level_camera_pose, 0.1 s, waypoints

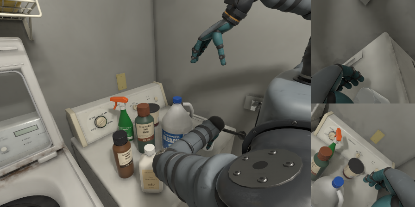R 188 82 550, 0 100 0, -71 0 71, 96, tips 15 -12 123, 21 106 124, 4 106 125, -13 107 122, -28 104 102. L 250 466 576, -7 97 24, -44 18 -88, 88, tips 15 5 124, 21 -98 125, 4 -98 126, -13 -99 121, -27 -97 106. Camera 1430, -2 41 91, 100 4 0
R547520387500600500429500571096t500500500i500500500m500500500r500500500l500500500 L562616394493597524456518412088t500500500i500500500m500500500r500500500l500500500

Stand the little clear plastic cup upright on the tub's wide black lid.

L560599390493597523456518412088l499497499
